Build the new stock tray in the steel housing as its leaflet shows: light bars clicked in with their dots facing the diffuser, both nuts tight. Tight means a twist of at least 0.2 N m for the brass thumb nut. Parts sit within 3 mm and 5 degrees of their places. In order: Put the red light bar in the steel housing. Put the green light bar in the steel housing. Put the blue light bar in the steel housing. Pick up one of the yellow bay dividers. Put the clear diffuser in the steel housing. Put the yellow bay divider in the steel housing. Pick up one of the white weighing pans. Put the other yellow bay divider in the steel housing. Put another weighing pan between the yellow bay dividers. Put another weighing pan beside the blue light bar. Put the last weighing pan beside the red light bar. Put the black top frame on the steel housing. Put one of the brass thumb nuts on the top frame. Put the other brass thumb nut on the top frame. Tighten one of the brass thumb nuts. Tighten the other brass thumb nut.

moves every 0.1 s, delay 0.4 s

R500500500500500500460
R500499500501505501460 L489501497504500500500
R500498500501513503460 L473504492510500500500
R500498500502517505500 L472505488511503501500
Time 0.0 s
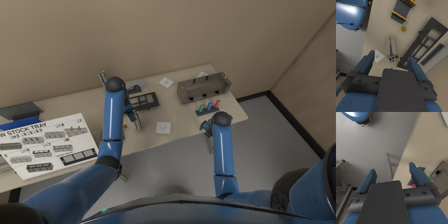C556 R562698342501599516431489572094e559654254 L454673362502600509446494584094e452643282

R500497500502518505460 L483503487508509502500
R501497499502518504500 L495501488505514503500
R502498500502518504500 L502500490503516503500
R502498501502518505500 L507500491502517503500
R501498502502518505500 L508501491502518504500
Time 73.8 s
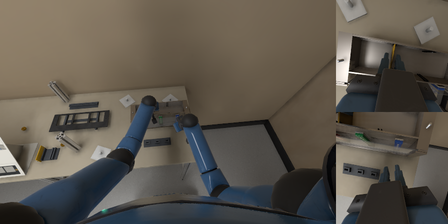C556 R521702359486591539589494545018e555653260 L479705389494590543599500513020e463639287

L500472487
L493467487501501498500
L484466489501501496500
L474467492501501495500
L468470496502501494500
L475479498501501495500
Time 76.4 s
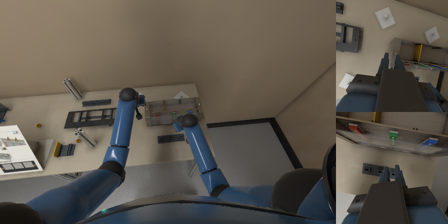C556 R521702359486591540589494545018e552653259 L465682383504589546599490510020e452645277

B490555500
B490556499
B491555499
B491554500
B490553500
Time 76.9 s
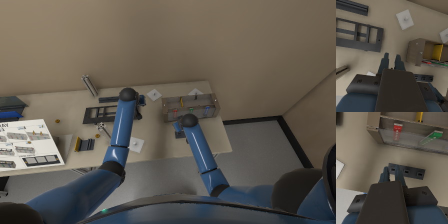C556 R521702359486591540589494545018e555653260 L465682383505589546599490510020e455645278

B490552500
B491549500
B492546500
B492543500
B493539500
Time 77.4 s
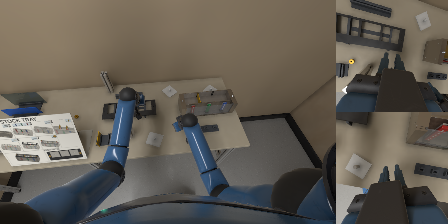C556 R521703358486591539589494545018e553653259 L465682383505589546599490510020e453645277

B494535499
B495530499
B495525500
B496520500
B497515500
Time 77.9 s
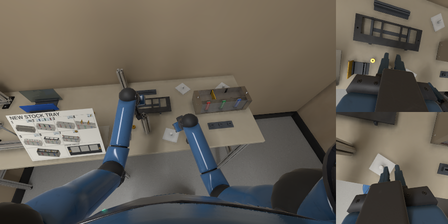C556 R522702359486591540589494545018e554653260 L465682383505589546599490510020e454645277

B499509500
hold
hold
hold
hold
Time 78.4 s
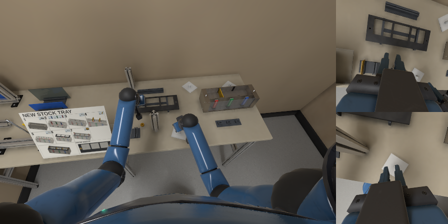C556 R522702359486591540589494545018e556653260 L466682383505589546599490510020e456645278

hold
hold
hold
hold
hold
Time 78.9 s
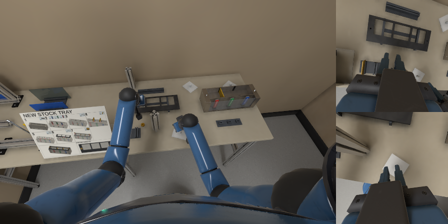C556 R521703359486591540589494545018e555653260 L465682383504589546599490510020e455645278

hold
R503504497500507501524
R505508494500513502500
R506510492500515503500
R507510492500516503500
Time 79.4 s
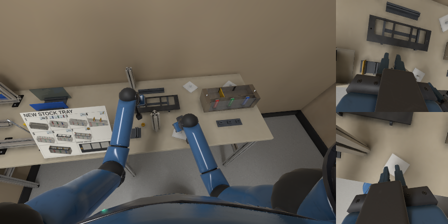C556 R521702359486591540589494545018e555653260 L465682383505589546599490510020e455645278

R507510493500516502500
R506510494500514502500
R505507495500510502500
R503504497500505501500
R501501499500502500500
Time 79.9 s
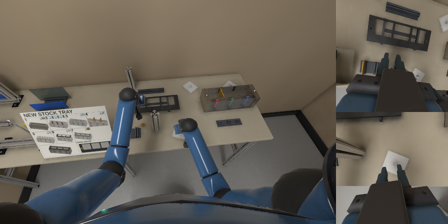C556 R525707355493590542598498521042e557654256 L465682383505589546599490510020e455645278

hold
hold
hold
hold
hold
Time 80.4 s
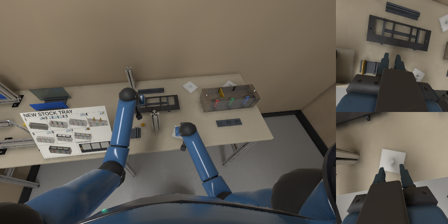C556 R526710354497590543600500508042e557654254 L465682383505589546599490510020e455645278

hold
R499500500
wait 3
R499514507501500500500
R498528514
R498526514
R499518510
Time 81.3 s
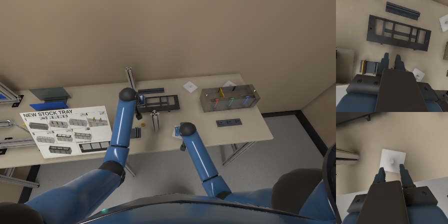C556 R526710354497590543600500508042e557654254 L465682383505589546599490510020e455645278

R499514507
R499513505
R500507503
hold
hold
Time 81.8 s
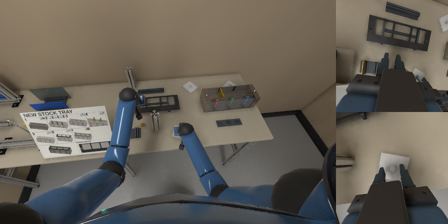C556 R525722360497590543600500508042e555653261 L465682383505589546599490510020e455645277

R500500500500500500460
R500500500500500500460
R500500500500500500460
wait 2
R500499500500500500473
hold
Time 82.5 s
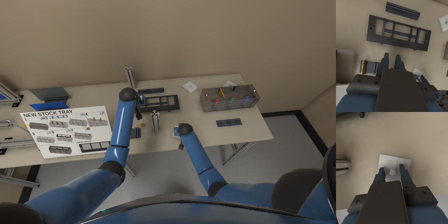C556 R525724361497590543600500508042e554653262 L465682383505589546599490510020e455645278

hold
hold
hold
hold
hold
R500490499 L489508482504500502510
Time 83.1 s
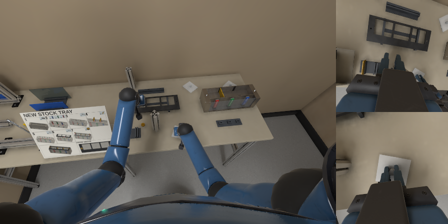C556 R525724361497590543600500508015e554653262 L465682383505589546599490510020e455645278

R501479500 L479516464508499503500
R505473500500498499500 L475518457510499504500
R511471502500495497500 L474518457510499504500
R523468507500491494500 L475519458510499504500
R533465512500487491500 L476519459510499504500
R537464514499485490500 L476519460510499504500
R535466513499486491500 L477519461509499505500
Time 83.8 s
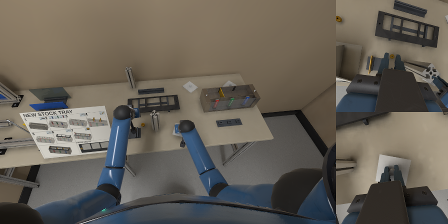C556 R529712362497590543599497514015e555653261 L454691363499581559599494510030e452653253

R525476508500491494500 L483521470507499504500
R513487504500495496500 L489522481504500502500
R505495502 L494516491502500501500
L498508498
hold
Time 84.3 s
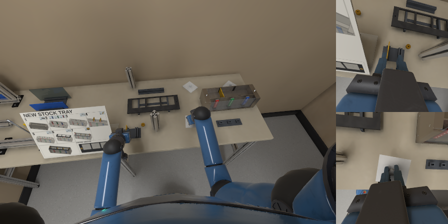C556 R545696367500591542592484535015e556653264 L443701344492571570599500511030e452653224

hold
L500500500
hold
hold
hold
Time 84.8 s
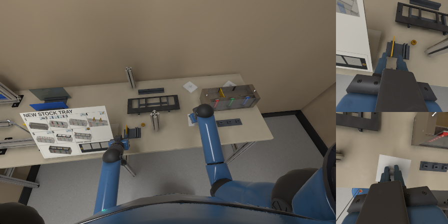C556 R546695368501591542591482537015e557653265 L442705342492569571599500511030e453652221

hold
hold
hold
hold
hold
hold
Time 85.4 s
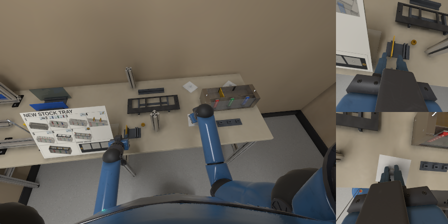C556 R546695368501591542591482537015e557653265 L441705342492569571599500511030e453652221

L499511513
L498522525500500499500
L498520523
L499514515
L499511511
L499509509
L500505505
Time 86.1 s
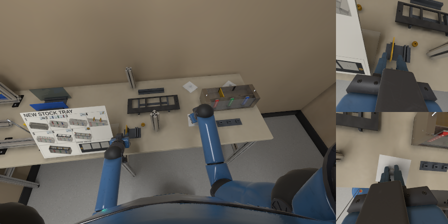C556 R546695368501591542591482537015e556653265 L441712350492569572599500511030e452654230

hold
hold
L500499500500500500470
hold
L500500500
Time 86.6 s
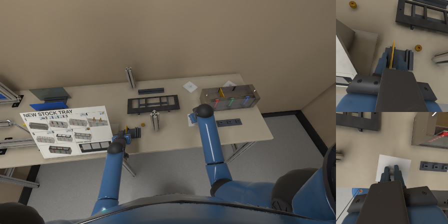C556 R546695368501591542591482537015e556653265 L440716354492569572599500511030e452654236

hold
hold
hold
hold
hold
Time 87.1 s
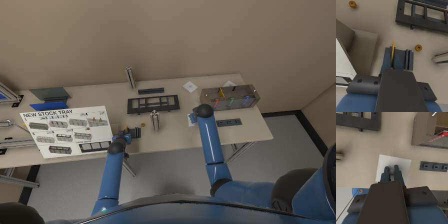C556 R546695368501591542591482537015e556653265 L440716354492570571599500511004e452654235

L500490500
L500481500
L500479499
L500478498500499500500
L499473495499495500500
L499468491499492500500
L500462486499488500500
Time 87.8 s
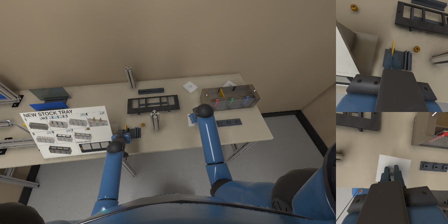C556 R546695368501591542591482537015e556653265 L440710354492570571599500511003e452654234

L500458482498485499500
L500456481498485499500
L499456483498485499500
L499457489497483499500
L499458496497483500500
